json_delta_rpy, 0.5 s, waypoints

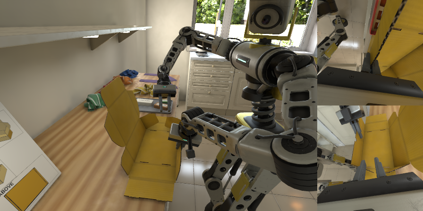R 399 -68 117, -4 75 -66, 100 5 0, 26. L 348 121 42, 9 -50 -86, 97 -13 18, 3. Base. Camera 448 740 487, -2 -92 -40, -100 1 2

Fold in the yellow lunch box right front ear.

{"right": {"position": {"x": 21.5, "y": 20.4, "z": 6.4}, "rotation": {"roll": -16.0, "pitch": -0.7, "yaw": 4.2}, "grip": 0.41}, "left": {"position": {"x": -12.6, "y": -13.5, "z": 0.1}, "rotation": {"roll": 0.0, "pitch": 0.4, "yaw": 7.1}, "grip": 0.00}}
